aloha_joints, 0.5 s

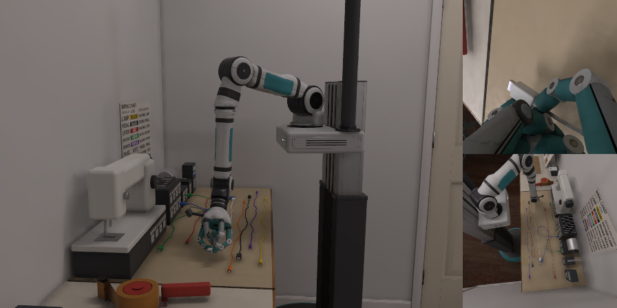R joints -32 66 111 -48 -40 -141, 433 378 38, 14 65 -75, -70 -47 -54, 22, tips 0 25 113, 8 -4 130, -18 -16 85, -6 6 131, -27 -9 146. Torso joints 814. Base. Camera 384 1657 561, -1 -99 -15, -100 1 0
[-0.564, 1.152, 1.937, -0.838, -0.695, -2.459, 0.14, 0.000, 0.025, 0.113, 0.008, -0.004, 0.130, -0.018, -0.016, 0.085, -0.006, 0.006, 0.131, -0.027, -0.009, 0.146, 0.814, 0.000, 0.000, 0.000]

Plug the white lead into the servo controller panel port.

[-0.431, 1.045, 2.143, -0.626, -0.734, -2.567, 0.05, 0.000, 0.028, 0.107, 0.002, 0.000, 0.125, -0.013, -0.017, 0.093, -0.001, 0.001, 0.125, -0.027, -0.009, 0.146, 0.814, 0.000, 0.000, 0.000]
